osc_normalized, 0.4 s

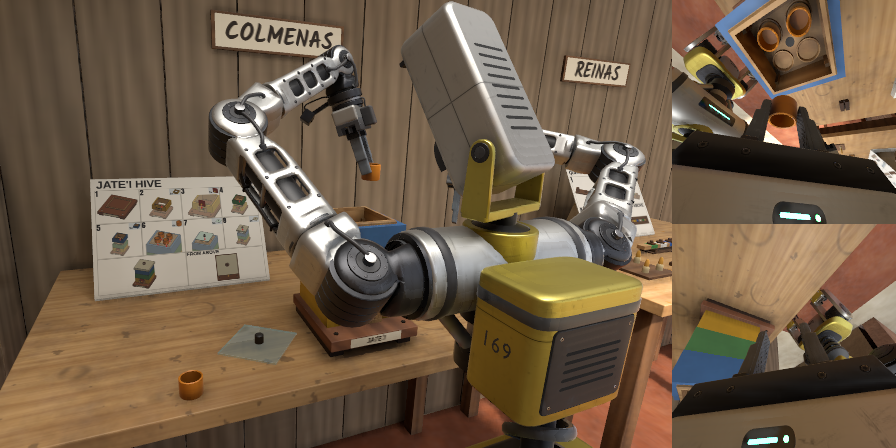R 328 -195 1070, -27 26 -93, -71 -70 0, 43. L 363 49 1187, -23 -29 -93, 79 -62 0, 36. Base. Camera -406 457 1292, 88 -40 -25, -40 -92 4

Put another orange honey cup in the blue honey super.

[0.000, 0.000, 0.000, 0.000, 0.000, 0.000, 0.21, -0.052, 0.013, -0.327, -0.003, 0.004, -0.161, 0.53, 0.000, 0.000, 0.000]
